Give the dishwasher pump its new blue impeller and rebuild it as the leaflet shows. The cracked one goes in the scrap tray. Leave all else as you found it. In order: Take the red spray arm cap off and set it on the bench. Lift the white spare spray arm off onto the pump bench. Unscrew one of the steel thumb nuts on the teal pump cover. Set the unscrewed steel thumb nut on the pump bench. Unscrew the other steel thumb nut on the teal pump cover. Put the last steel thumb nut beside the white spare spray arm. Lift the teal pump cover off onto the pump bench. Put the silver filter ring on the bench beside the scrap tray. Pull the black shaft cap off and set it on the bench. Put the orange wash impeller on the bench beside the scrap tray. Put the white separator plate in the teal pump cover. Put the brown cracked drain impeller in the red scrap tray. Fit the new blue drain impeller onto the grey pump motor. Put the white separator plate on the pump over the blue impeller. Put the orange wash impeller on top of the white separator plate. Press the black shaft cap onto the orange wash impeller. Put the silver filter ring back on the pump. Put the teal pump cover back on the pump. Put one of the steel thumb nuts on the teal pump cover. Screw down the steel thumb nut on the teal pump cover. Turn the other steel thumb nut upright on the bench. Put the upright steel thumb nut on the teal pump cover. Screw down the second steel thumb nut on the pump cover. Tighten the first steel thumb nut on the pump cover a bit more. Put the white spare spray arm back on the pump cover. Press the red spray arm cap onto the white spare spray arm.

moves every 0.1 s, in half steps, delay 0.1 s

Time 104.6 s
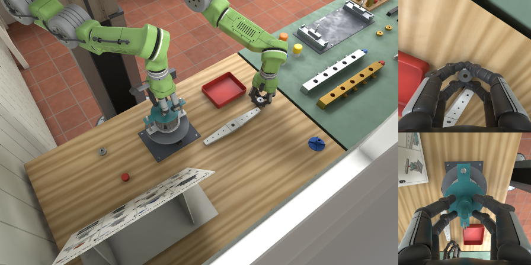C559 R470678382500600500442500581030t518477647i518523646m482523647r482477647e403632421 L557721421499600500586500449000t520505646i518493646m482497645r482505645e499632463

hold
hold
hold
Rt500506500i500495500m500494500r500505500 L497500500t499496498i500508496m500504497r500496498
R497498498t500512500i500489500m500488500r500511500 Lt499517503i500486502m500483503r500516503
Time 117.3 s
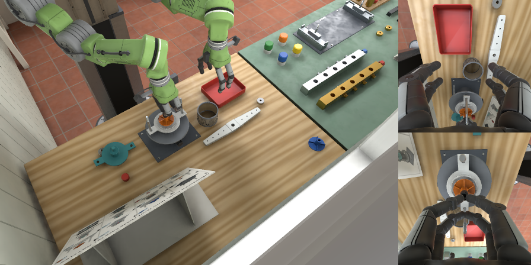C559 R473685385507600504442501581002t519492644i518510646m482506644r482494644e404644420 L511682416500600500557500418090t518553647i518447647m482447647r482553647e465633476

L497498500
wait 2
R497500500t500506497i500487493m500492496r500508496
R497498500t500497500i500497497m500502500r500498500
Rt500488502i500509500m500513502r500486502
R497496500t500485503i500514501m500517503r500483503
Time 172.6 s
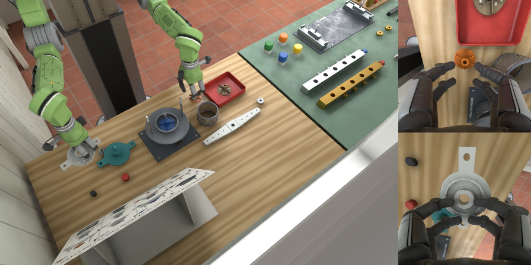C559 R400708359504600499422503563030t519477631i518523630m482514629r482486629e370653431 L489712425500600500557500418034t518525647i518475647m482475646r482525646e451651492

R499500502
hold
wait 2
R503482502
R512466504
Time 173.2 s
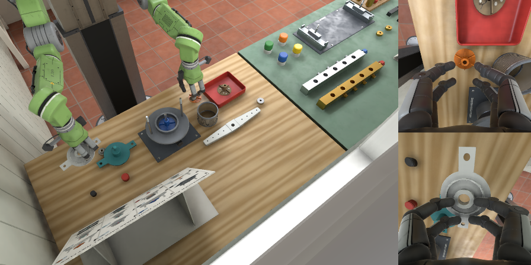C559 R400708359503600499422503563030t519477631i518523630m482514629r482486629e370653431 L489712425500600500557500418034t518525647i518475647m482475646r482525646e451651492

R530470506501500503500
R545488509499500504500
R555496509498500506500
R555500512
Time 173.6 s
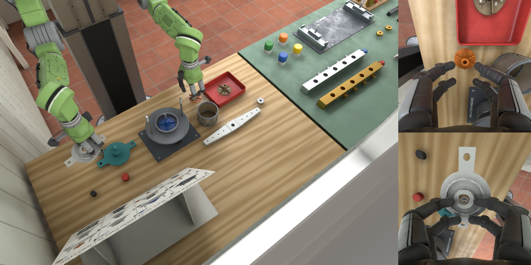C559 R409704361501600498422501563030t519477631i518523630m482514629r482486629e373652429 L489712425500600500557500418034t518525647i518475647m482475646r482525646e451651492

R555502512498500503500
R554502513498500503500
R554500513498502503500
R554500513i501496499
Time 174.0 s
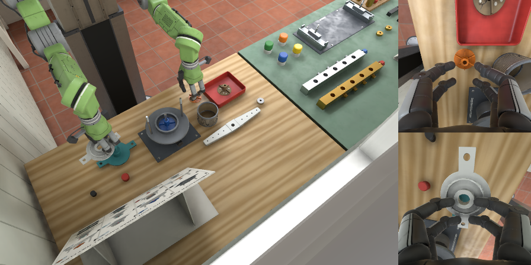C559 R421704363497600497423500564030t519477631i518523630m482514629r482486629e377652427 L489712425500600500557500418034t518525647i518475647m482475646r482525646e451651492

R551502511499500502500
R545502509498500503500
R528498505i501496499
hold
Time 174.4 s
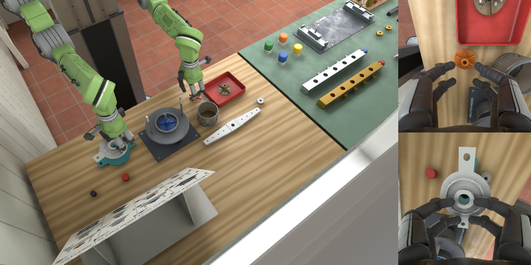C559 R430705364495600496423499564030t519477631i518523630m482514629r482486629e382651425 L489712425500600500557500418034t518525647i518475647m482475646r482525646e451651492

R499498502
hold
hold
hold
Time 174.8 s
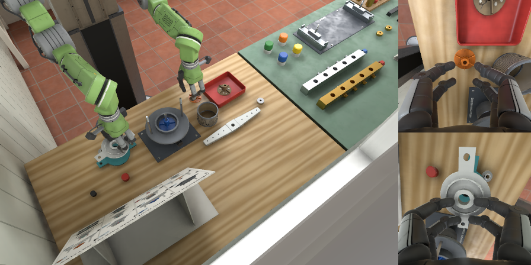C559 R430705365495600496423499564030t519477631i518523630m482514629r482486629e382651425 L489712425500600500557500418034t518525647i518475647m482475646r482525646e451651492

L499500502
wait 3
R498504503
R498510503
R498512503
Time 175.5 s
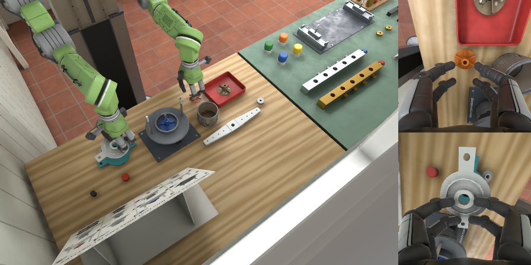C559 R430706365495600496423499564030t519477631i518523630m482514629r482486629e382652425 L489712425500600500557500418034t518525647i518475647m482475646r482525646e451651492

R497510501
R496512502
R496514502
R498514503
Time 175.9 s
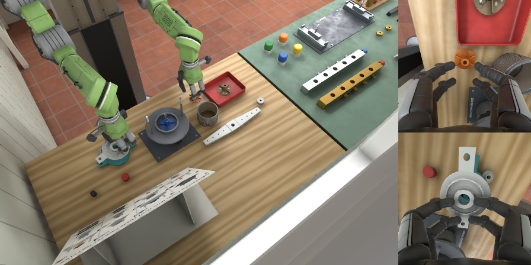C559 R429709365495600496423499564030t519477631i518523630m482514629r482486629e381653425 L489712425500600500557500418034t518525647i518475647m482475646r482525646e451651492

R496514502
R495514504
R496512502
R499508502
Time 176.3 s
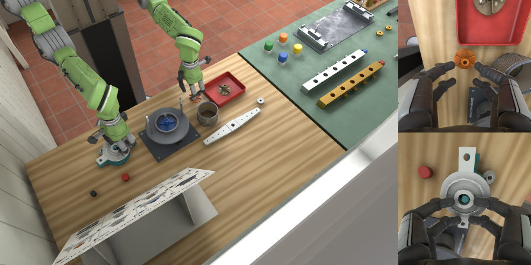C559 R429712365495600496423499564030t519477631i518523630m482514629r482486629e381653425 L489712425500600500557500418034t518525647i518475647m482475646r482525646e451651492

R499504502
R499502502
hold
hold
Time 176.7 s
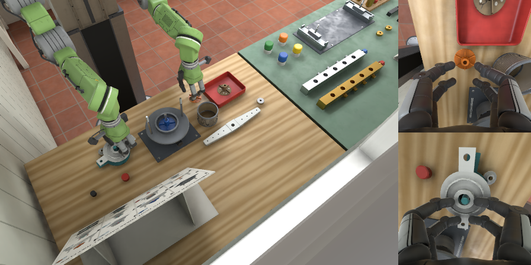C559 R429713365495600496423499564030t519477630i518523630m482514629r482486629e381654426 L489712425500600500557500418034t518525647i518475647m482475646r482525646e451651492

Rt500501499i501498499
Rt500501500i500499500
R498502503t500499500i500501500m500501500r500499500
Rt500498500i500502500m500502500r500498500
Rt500497500i500503500m500503500r500497500
Rt500497500i500504501m500504500r500496500
Rt500493501i500511503m500513501r500488501
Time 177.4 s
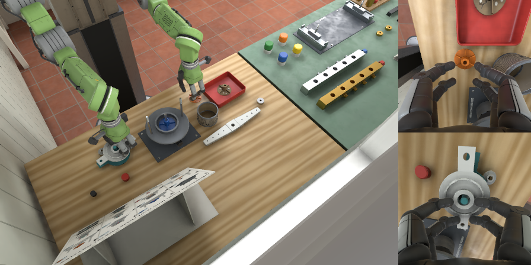C559 R429713365495600496423499564035t519474631i518525630m482517629r482483629e381654426 L489712425500600500557500418034t518525647i518475647m482475646r482525646e451651492

Rt500493501i500514505m500514501r500487501
Ri500514505r500489501
Rt500494502i500514506
Rt499493503i500515505
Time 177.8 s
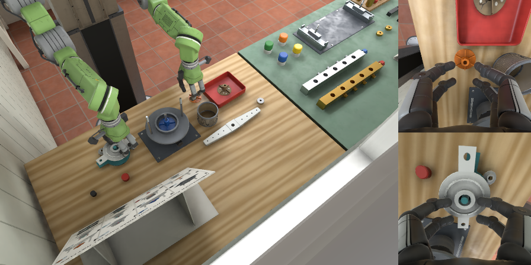C559 R429713365495600496423499564042t519471630i518530632m482530630r482471630e381654426 L489712425500600499557500418034t518525647i518475647m482475646r482525646e451651492

Rt499493502i500515505
R496506502t500498501i500503500
Rt500503500i500494498m500496499r500504499 L497498501
Rt500506499i500489497m500492498r500507498
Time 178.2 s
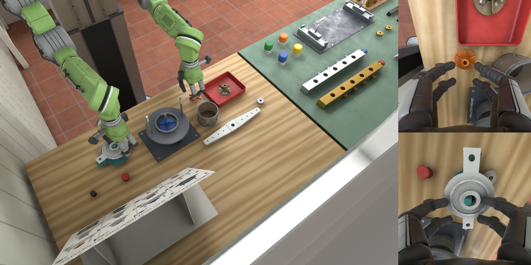C559 R429713365495600496423499564052t518467632i518534633m482530630r482470630e381654425 L489712425500600500557500418034t518525647i518475647m482475646r482525646e451651492

Rt500507498i500489497m500491497r500508497
Rt500505498i500495499m500496499r500504499
R498500503t500505497i500495498m500498500r500503500
Rt500504498i500497499m500501501r500500501
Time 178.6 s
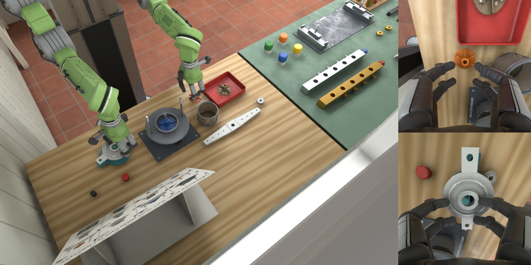C559 R429713365495600496423499564047t518468631i518531632m482523628r482477628e381654426 L489712425500600500557500418034t518525647i518475647m482475646r482525646e451651492

R499496502t500503498i500498499m500502501r500498501
R499488502t500502499i500499500m500503501r500497501
R502478501i500499500m500503501r500497501
R503470499i500499500m500503501r500497501
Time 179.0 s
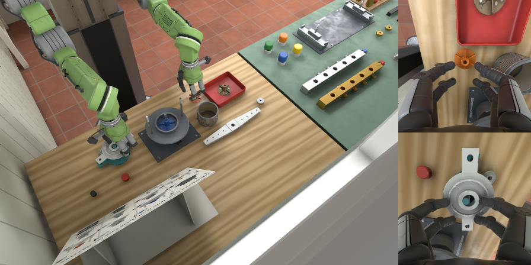C559 R429711365496600496423499564048t518468631i518532632m482525629r482475629e381653426 L489712425500600500557500418034t518525647i518475647m482475646r482525646e451651492

R504466498t500501500
R504466498i500499500m500502501
R504468501
R502476501
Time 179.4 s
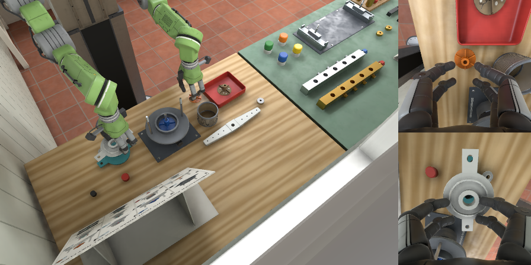C559 R430704364496600496423499564048t518468631i518533633m482527630r482473630e382651425 L489712425500600500557500418034t518525647i518475647m482475646r482525646e451651492

hold
Ri500498499
Rm500499499
hold
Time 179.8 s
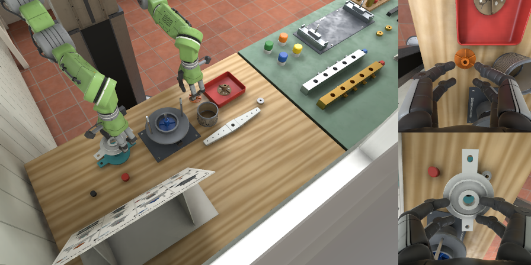C559 R430703364496600496423499564048t518468631i518532632m482528630r482473630e382651424 L489712425500600500557500418034t518525647i518475647m482475646r482525646e451651492

Rt500500501i500500501m500501502r500498502
Rt500492509i500509509m500512511r500488511
Rt500475516i500525515m500529517r500471517
Rt500466514i500532513m500535514r500465514
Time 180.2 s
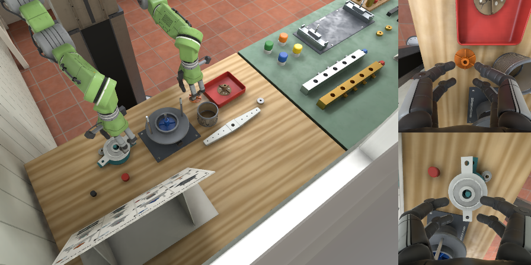C559 R430703364496600496423499564059t518463637i518538638m482534637r482466637e382651424 L489712425500600500557500418034t518525647i518475647m482475646r482525646e451651492

Rt500468506i500527506m500530507r500470507
Rt500483500m500516501r500484501
Rt500492499i500509499m500510499r500490499
hold
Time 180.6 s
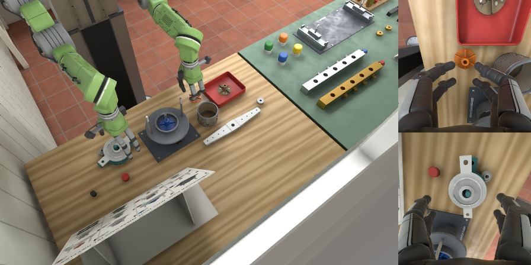C559 R430703364495600496423499564126t518427647i518571647m482570647r482430648e382651424 L489712425500600500557500418034t518525647i518475647m482475646r482525646e451651492

hold
R493508495505500503500t501509500i500494500m500494500r500506500 L499508502
R487516491509498508500t501513500i500488500m500488500r500511500 L499518502
R484520489510498510500i500489500m500489500r500511500 L498522499
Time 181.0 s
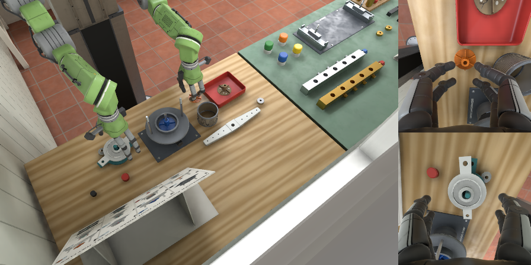C559 R429705363493600499423495563117t519434647i518567647m482567647r482433647e383650422 L489714425500600500557500418034t518525647i518475647m482475646r482525646e451651492

R485520490510498507500t500505500i500497500m500497500r500503500 L498522499
R486520493507498505500t500500501i500496501m500496501r500504501 L499520502
R490520498503498502500t500495499i500499499m500499499r500501499 L499514502
R494520501t500500499i500497499m500497499r500503499 L498506503
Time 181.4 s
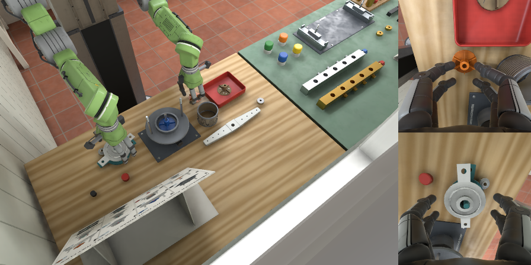C559 R426709361489599504422488562108t519437647i518561647m482560648r482439648e385650419 L489718425500600500557500418034t518525647i518475647m482475646r482525646e451653492

R496520502t500504499i500498499m500498499r500502499
Rt500503500i500498500m500498500r500502500 L499500502
R499502502t500506501i500491501m500491501r500508501
Rt499500500i500498500m500499500r500501500
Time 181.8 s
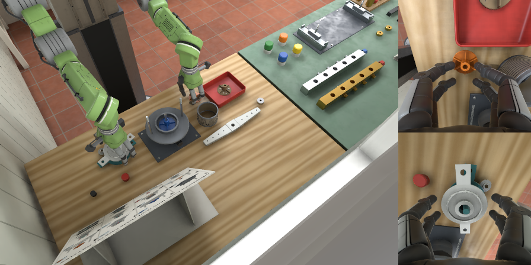C559 R426712361489599505422488562101t519440647i518557647m482557647r482443647e385651419 L489718425500600500557500418034t518525647i518475647m482475646r482525646e451653492

R499500502t500504501i500494501m500494501r500506501
Rt500501499i500499499m500499499r500501499
Rt500507500i500493500m500493500r500507500
Rt500511499i500490499m500490499r500510499
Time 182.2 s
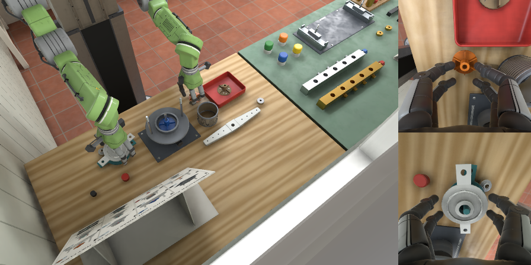C559 R426712361489599504422488562091t519445647i518552647m482552647r482448647e385651419 L489718425500600500557500418034t518525647i518475647m482475646r482525646e451653492

R500498500t500511500i500489500m500489500r500511500
Rt500509500i500495500m500495500r500500499
Rt500497500r500504500
R499498502t500501500i500489500m500489500r500511500
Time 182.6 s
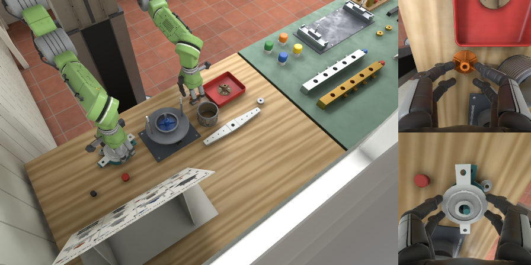C559 R426712361489599504422488562080t518452647i518547647m482547647r482451646e385651419 L489718425500600500557500418034t518525647i518475647m482475646r482525646e451653492

Rt500507500i500482499m500482499r500519499
Rt500510500i500482499m500482499r500520499
Rt500510500r500521499
R499498502
R499490502
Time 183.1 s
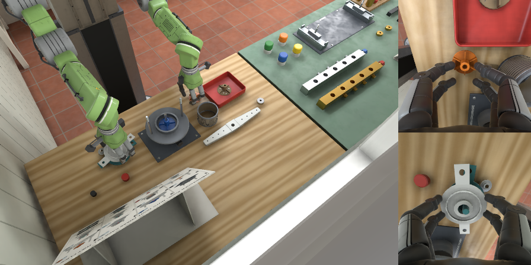C559 R426712361489599504422488562078t519451647i518545647m482545647r482452646e385651419 L489718425500600500557500418034t518525647i518475647m482475646r482525646e451653492

R502482501i500484498r500520499
R503470499
R503460499502500501500
R502440501
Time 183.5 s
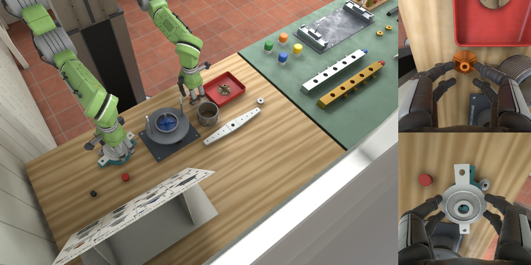C559 R426706361489599505422488562077t519451647i518545647m482545647r482451646e385648418 L489718425500600500557500418034t518525647i518475647m482475646r482525646e451653492

R502424504
R507404507
R513392509499502502500
R529394515500504500500
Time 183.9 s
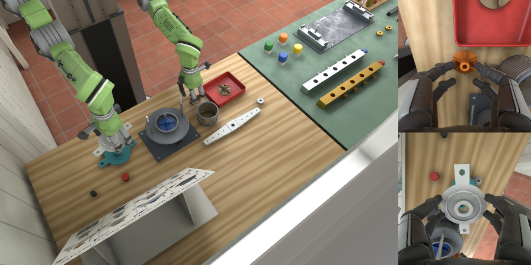C559 R428687362489599504422489562077t519451647i518545647m482545647r482451646e387640418 L489718425500600500557500418034t518525647i518475647m482475646r482525646e451653492

R549406524501508498500
R573438536498512496500
R592470547496518495500
R600490552496520492500
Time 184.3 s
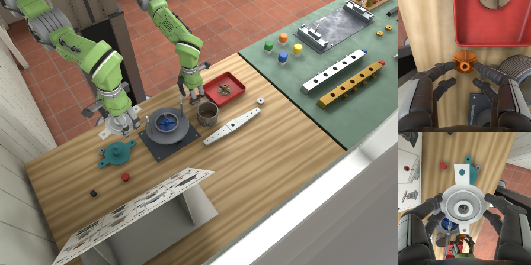C559 R442674369491600503428492569077t519451647i518545647m482545647r482452646e393632417 L489718425500600500557500418034t518525647i518475647m482475646r482525646e451653492

R601496551497520491500
R597498550497520491500
R587500546497520491500
R567510537496516492500
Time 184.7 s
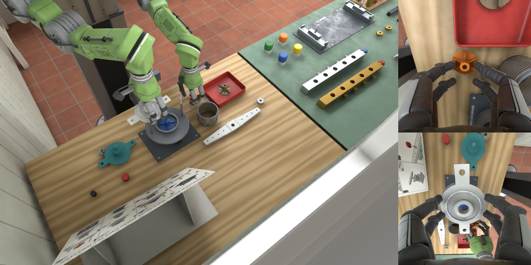C559 R463674379497600501439497579077t519451647i518545647m482545647r482452646e403636418 L489719425500600500557500418034t518525647i518475647m482475646r482525646e451653492

R544518524497510493500
R521514512
hold
hold
